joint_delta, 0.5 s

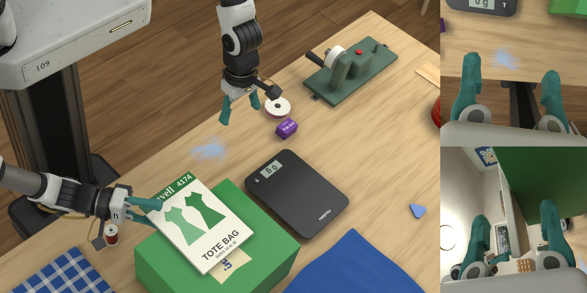R joints 53 98 36 102 -80 -55 67, 502 -99 145, 81 59 0, 0 0 -100, 60. L joints 9 32 9 116 -8 22 -2, 461 174 230, 17 -3 -99, -14 -99 0, 72. Torso joints 888. Camera 949 -476 1149, -38 47 -79, 69 72 9

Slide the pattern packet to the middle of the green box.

R509496492511495494499512
